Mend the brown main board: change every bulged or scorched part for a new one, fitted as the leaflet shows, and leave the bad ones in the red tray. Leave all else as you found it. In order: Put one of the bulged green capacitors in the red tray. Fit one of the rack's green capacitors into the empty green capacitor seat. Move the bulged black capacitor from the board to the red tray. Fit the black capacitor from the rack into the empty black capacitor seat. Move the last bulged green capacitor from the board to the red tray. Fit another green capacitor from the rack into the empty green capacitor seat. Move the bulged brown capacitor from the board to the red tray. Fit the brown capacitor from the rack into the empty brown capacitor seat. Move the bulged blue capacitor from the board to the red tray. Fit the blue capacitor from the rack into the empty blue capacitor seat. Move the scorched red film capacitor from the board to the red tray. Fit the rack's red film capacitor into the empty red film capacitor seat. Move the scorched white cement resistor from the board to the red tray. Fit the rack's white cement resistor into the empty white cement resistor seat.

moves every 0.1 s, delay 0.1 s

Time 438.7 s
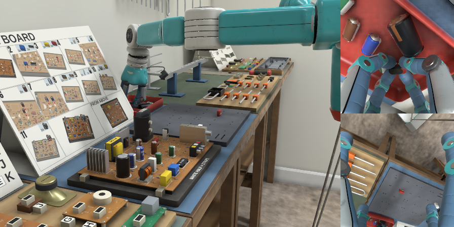C516 R585523524500600500436500423126t500427623i572500623m500572623r428500623e615489586 L468574535483598513583521448012t500513622i512500622m500487622r488500621e518513468

Lt500502500i502500500m500498500r498500500
L501497500t500503500i503500500m500497500r497500500
L501494499t500504500i504500500m500496500r496500500
L501487499t500506500i507500500m500494500r493500500
L503480499500501500500r495500501
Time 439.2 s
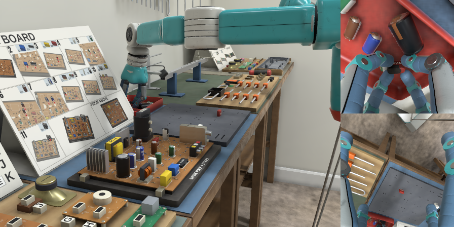C516 R585523524500600500436500423126t500427623i572500623m500572623r428500623e615489586 L468573535483598513583521448019t500516622i516500622m500484623r484500622e518513468

L516479495498504499500r496500501
L532482490496508498500t500501501i502500501
L543488486496512498500t500501501
L549492485496514498500
L551495484495514497500
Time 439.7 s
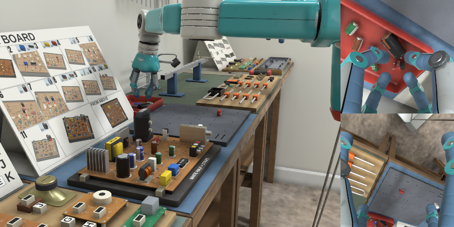C516 R585523524500600500436500423126t500427623i572500623m500572623r428500623e615489586 L480565531486598511576518438029t500521623i522500623m500479623r479500623e515507459

L551496485495514497500e498492481
L551497485496514496500e499491484
L552496484496514496500
L551496484496514496500
L551497484496515496500
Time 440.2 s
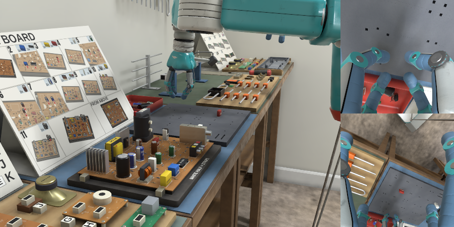C516 R585523524500600500436500423126t500427623i572500623m500572623r428500623e615489586 L508563522493600505558509419030t500522623i522500623m500479623r479500623e514502447

L550498485497514496500
L546500486497513497500
L532506490498509497500
L517511495499505498500
L507508497
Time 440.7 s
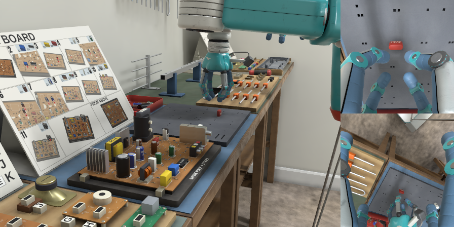C516 R585523524500600500436500423126t500427623i572500623m500572623r428500623e615489586 L532564515499600501537501407030t500522623i522500623m500479623r479500623e514502445

hold
L501498500
hold
hold
hold
L501505500
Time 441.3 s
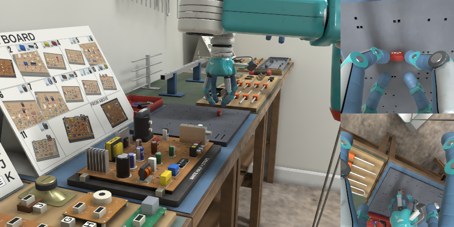C516 R585523524500600500436500423126t500427623i572500623m500572623r428500623e615489586 L534567514500600500535500406030t500522623i522500623m500479623r479500623e514503445

L501513501
L500515500
L500513499
L501507499
hold
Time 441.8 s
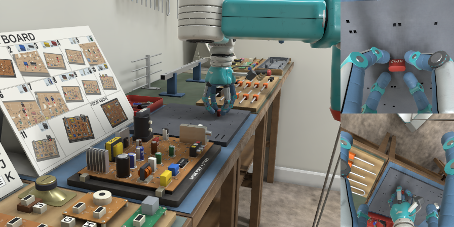C516 R585523524500600500436500423126t500427623i572500623m500572623r428500623e615489586 L534574515500600500535500406030t500522623i522500623m500479623r479500623e514507446

hold
hold
Lt500495500i495500500m500504500r504500500
hold
Lt500495500i494500500m500504500r504500500
Lt500495500i494500500m500505500r504500500
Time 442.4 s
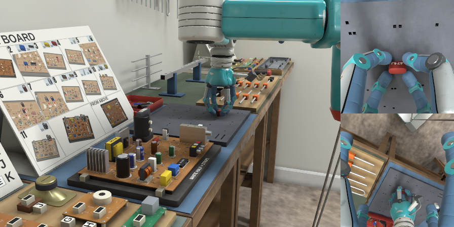C516 R585523524500600500436500423126t500427623i572500623m500572623r428500623e615489586 L534574515500600500535500406023t500517623i518500623m500482623r482500623e514507446

Lt500496500r504500500
Lt500497500m500504500r504500500
Lt500495497i491500495m500507496r507500496
Lt500489494i483500491m500515492r515500492
L500496500t500487492i481500488m500518489r518500489
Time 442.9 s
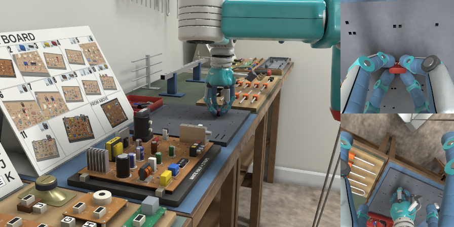C516 R585523524500600500436500423126t500427623i572500623m500572623r428500623e615489586 L534574515500600500535500406013t500513623i513500623m500486622r486500622e514507446

L501491500i481500488m500518489r517500490
L501486500t500488493i481500488m500519489r518500490
L501483499i481500488r518500489
L500485499t500488493
hold
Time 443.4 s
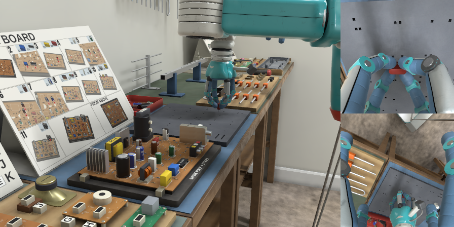C516 R585523524500600500436500423126t500427623i572500623m500572623r428500623e615489586 L534568515500600501535501406011t500511622i511500622m500487622r487500622e514505445

L501497500
hold
hold
L501488499
L499478497500499500500e501486497
L494474487500492500500
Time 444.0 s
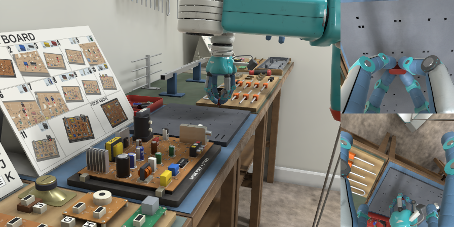C516 R585523524500600500436500423126t500427623i572500623m500572623r428500623e615489586 L534564515500600501535501406011t500511622i511500622m500487622r487500621e514503445

L489477473499483500500
L483486460500475499500
L478495452500469499500
L476499448500466500500
L477499447499466500500
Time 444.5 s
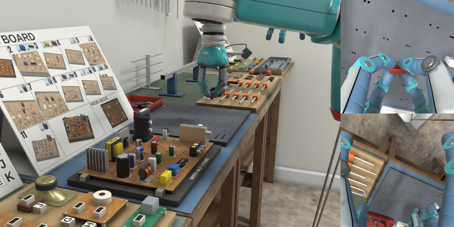C516 R585523524500600500436500423126t500427623i572500623m500572623r428500623e615489586 L525557496501600500571500429011t500511622i511500622m500487622r487500621e517496427

L477498446499467499500
L476498446500467499500
L475498447499466500500
L475498448499466500500
L476498448499467500500
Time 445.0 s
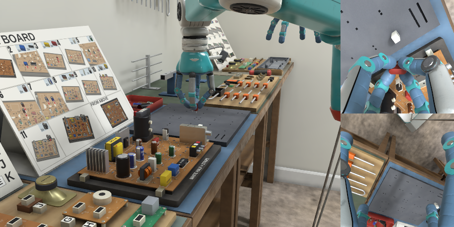C516 R585523524500600500436500423126t500427623i572500623m500572623r428500623e615489586 L511557467501600500599499487011t500511622i511500622m500487622r487500621e529491400

L476499449499468500500
L479504455499471500500
L484509464500476500500
L491516479500487500500
L498520493500496500500
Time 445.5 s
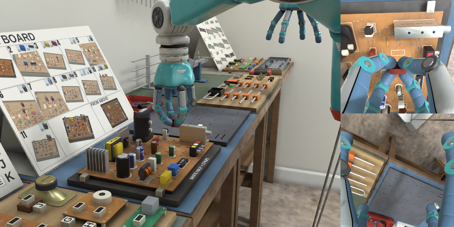C516 R585523524500600500436500423126t500427623i572500623m500572623r428500623e615489586 L500561443502600500592498539011t500511622i511500622m500487622r487500621e541486388

L501519500
L501514500
L501506500
hold
hold
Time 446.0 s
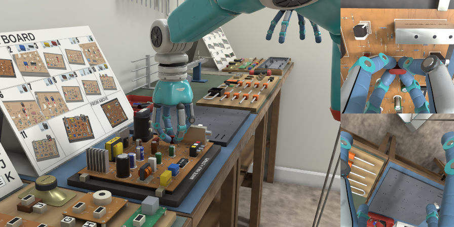C516 R585523524500600500436500423126t500427623i572500623m500572623r428500623e615489586 L500569442502600500592498540011t500511622i511500622m500487622r487500621e540488389

L501500500500500501500
L501501499501501502500
L501501499
L501501499500500501500
L501502500
L501502500
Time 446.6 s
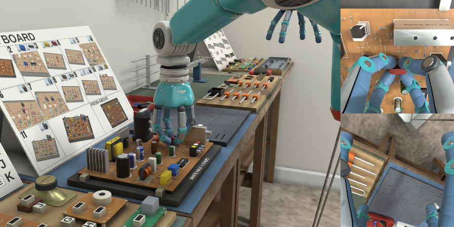C516 R585523524500600500436500423126t500427623i572500623m500572623r428500623e615489586 L500570442500600501592500539011t500511622i511500622m500487622r487500621e540488388

hold
hold
L501502499
L501504499
L501505499
L501505500
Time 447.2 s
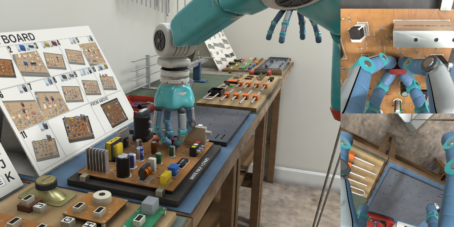C516 R585523524500600500436500423126t500427623i572500623m500572623r428500623e615489586 L500571442499600501592500539010t500511622i511500622m500487622r487500621e540488389

L501504500
hold
L501501499m500519488
L501499499
L501498499
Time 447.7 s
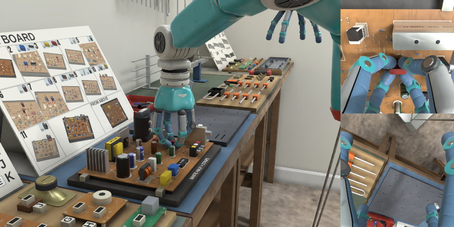C516 R585523524500600500436500423126t500427623i572500623m500572623r428500623e615489586 L500572442499600501592500539011t500511622i511500622m500487622r487500621e540488389

L501497499
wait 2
Lt500494497i490500495m500510495r510500495
L501498499t500501500i499500500m500501500r501500500
Lt500501500i501500500m500499500r498500500
Lt500502500i502500500m500498500r498500500
L501498500
L501495500r499500500
L501487500
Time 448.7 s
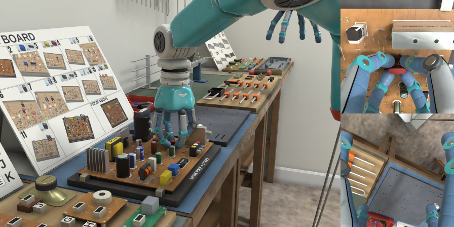C516 R585523524500600500436500423126t500427623i572500623m500572623r428500623e615489586 L500571442500600501592500539016t500514622i514500623m500485622r485500622e540488389

L500479501t500500499i500500499m500500499
L497472508501495501500i501500499
L494469517502490502500t500502500i502500500m500499500
L492476527502485503500t500503501i503500501m500498501r499500501
L490488533502482503500
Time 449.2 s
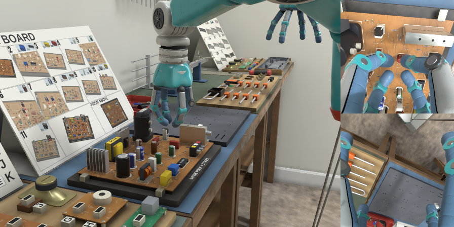C516 R585523524500600500436500423126t500427623i572500623m500572623r428500623e615489586 L498559448497600502587501548018t500515622i515500622m500484622r484500622e541486388

L492501525502487502500t500502501i502500501r498500501
L496510512502493501500m500499501
L499508503
hold
hold
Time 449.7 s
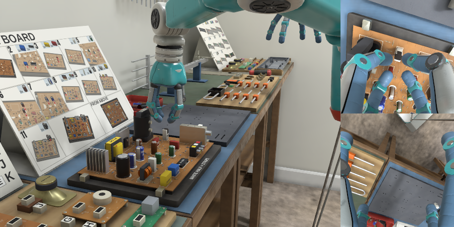C516 R585523524500600500436500423126t500427623i572500623m500572623r428500623e615489586 L495561457495600504578501563022t500517623i517500623m500482623r482500623e534490394

hold
L501507500
L501517500
L500520500
L500517499
L501509499
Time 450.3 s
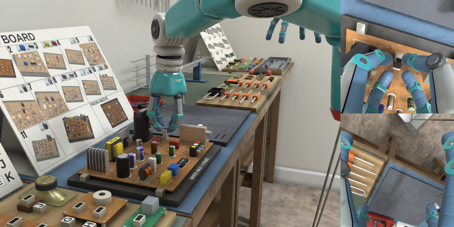C516 R585523524500600500436500423126t500427623i572500623m500572623r428500623e615489586 L495567457495600505578501563022t500517623i517500623m500482623r482500623e533492394

hold
hold
Lt500497500i496500500m500504500r504500500
Lt500496500i495500500m500505500
Lt500496500i495500500m500505500r505500500
Lt500496500i495500500m500505500r505500500
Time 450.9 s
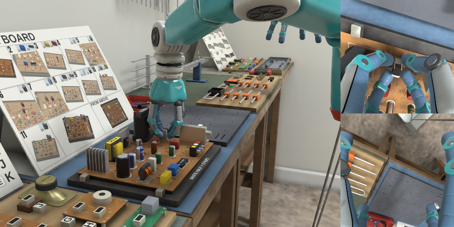C516 R585523524500600500436500423126t500427623i572500623m500572623r428500623e615489586 L495570457495600505578501562017t500515623i515500623m500485623r485500623e533493395

Lt500496500i495500500m500501499r505500500
Lt500501500m500500499r505500500
Lt500495498i492500496m500510496r507500496
Lt500487492i481500487m500522488r519500488
Lt500480487i472500478m500531479r528500478
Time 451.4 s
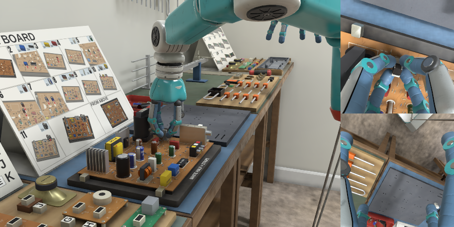C516 R585523524500600500436500423126t500427623i572500623m500572623r428500623e615489586 L495570457494600505578501562013t500513623i511500624m500486623r488500624e533493395

Lt500479486i471500477m500531477r529500477
Lt500480487
L501494500t500481487r527500479
L501490500
L500485500
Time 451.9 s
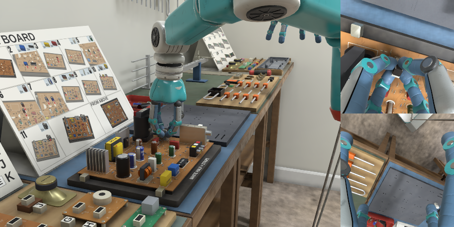C516 R585523524500600500436500423126t500427623i572500623m500572623r428500623e615489586 L495570457495600504578501563009t500511622i509500622m500489623r490500622e533493395

L500479500
L501477500
L501484499
L500491499
hold
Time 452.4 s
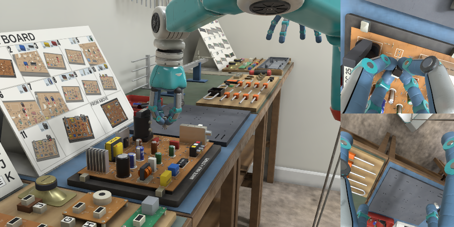C516 R585523524500600500436500423126t500427623i572500623m500572623r428500623e615489586 L495562457494600505578501562008t500510622i509500622m500489623r491500622e534491394

L501498500
hold
Li473500479
hold
L501493500t500484489i476500482m500526481r524500482
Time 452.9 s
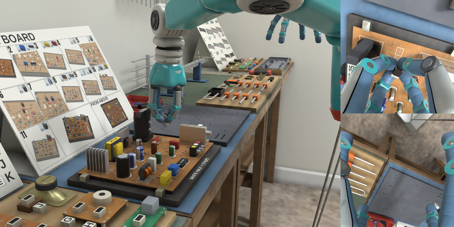C516 R585523524500600500436500423126t500427623i572500623m500572623r428500623e615489586 L495562457494600505578501562008t500510622i509500622m500489623r491500622e534491394

L501483501t500485491i478500484m500524483r522500484
L497478510500499501500t500487492i479500486m500523485r521500486
L490482525501499503500i481500487m500522486r520500487
L484489537502499503500t500488493i481500488m500521487r519500488
L482494543503498503500i482500488m500520487r518500488
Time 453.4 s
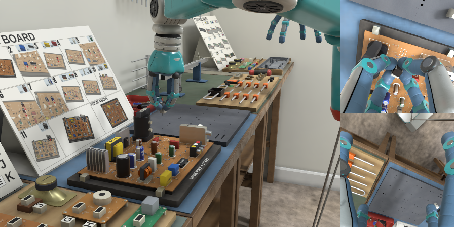C516 R585523524500600500436500423126t500427623i572500623m500572623r428500623e615489586 L493555462492600505577503563008t500510622i509500622m500489623r490500622e532491396

L481497546503498504500m500520488
L481498547503498504500i483500489r518500489e479510536
L482499546503498504500t500489493
L481498546503498504500r517500489
L481498546503498504500t500489494m500519488
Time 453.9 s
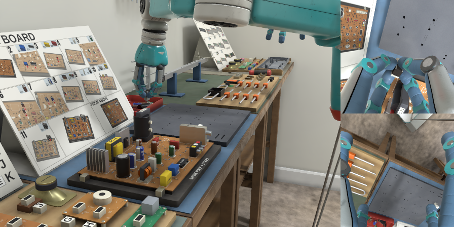C516 R585523524500600500436500423126t500427623i572500623m500572623r428500623e615489586 L482554487486599510575504566008t500511622i509500622m500489623r490500622e520498416

L481497546504498504500
L481497545504498504500
L481497545503498505500
L482498546503498505500
L482498546504498504500
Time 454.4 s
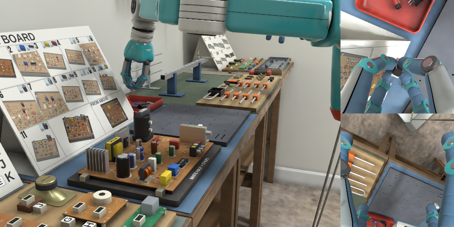C516 R585523524500600500436500423126t500427623i572500623m500572623r428500623e615489586 L471554513479597515572505569009t500511622i509500622m500489623r490500622e514503439

L482500544504498504500
L483507542503498504500
L488520532502499503500
L494535515
L498539502501500501500
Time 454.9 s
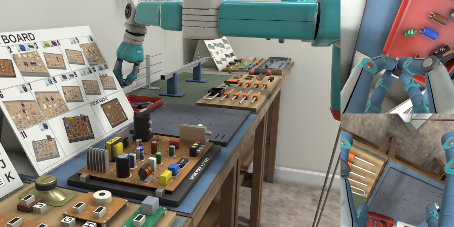C516 R585523524500600500436500423126t500427623i572500623m500572623r428500623e615489586 L462558536473594519569505572009t500511622i509500622m500489623r490500622e517508465

L500532499
L501520499
L501508499
hold
L501500499
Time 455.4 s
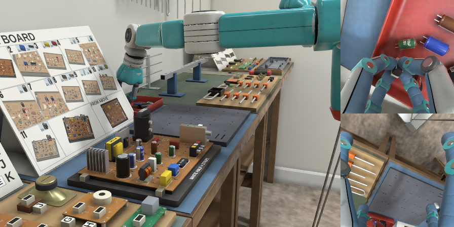C516 R585523524500600500436500423126t500427623i572500623m500572623r428500623e615489586 L462572537472594520569505572008t500511622i509500622m500489623r491500622e518515467

hold
Lt500494497i491500495m500510495r508500495
L501499500t500501500i499500500m500501500r501500500
Lt500501500i501500500m500499500r499500500
Lt500503500i502500500m500498500r497500500
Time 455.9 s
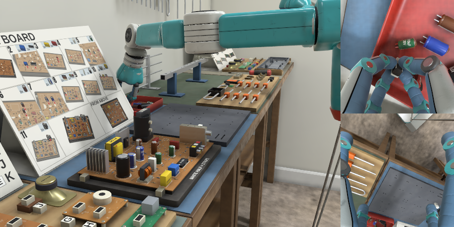C516 R585523524500600500436500423126t500427623i572500623m500572623r428500623e615489586 L462572537472594520569505572011t500512622i511500623m500488623r490500622e518515467

L501498499t500503499i503500499m500497499r496500499
L501497499t500507500i508500499m500493499r491500500
L500492499t500505501i508500500m500494500r489500502
L500484499t500504501r489500502
L504475496i503500501r495500502
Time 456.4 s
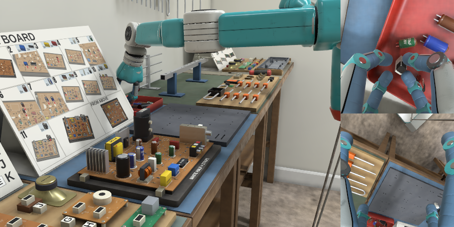C516 R585523524500600500436500423126t500427623i572500623m500572623r428500623e615489586 L461570537472594520569505572024t500519623i518500622m500482623r481500622e518515467

L510469489500499499500r499500500
L517472480500499498500m500499500r501500500
L526485470499499497500r502500500
L531496463498499496500
L533498461499499495500
